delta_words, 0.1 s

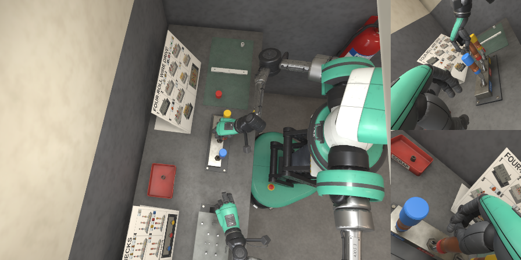R 69 1112 308, -3 100 1, -99 -3 13, 0, tips 16 60 113, 23 53 122, 5 59 123, -10 41 60, -21 39 55. L 77 1074 21, -9 91 39, 20 40 -89, 37, tips 15 -21 124, 24 -73 125, 6 -73 125, -10 -41 66, -21 -40 59. Base. Camera 1281, -5 96 29, 100 5 0

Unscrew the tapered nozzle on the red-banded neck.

R right 3 down 1 away 1 tipaway 0 open 58t500440510i502525503m501520502r500500503l501500504 L right 1 up 1 tipaway 0 close 1t500500500m500500500r500500500l500500500 B500500500
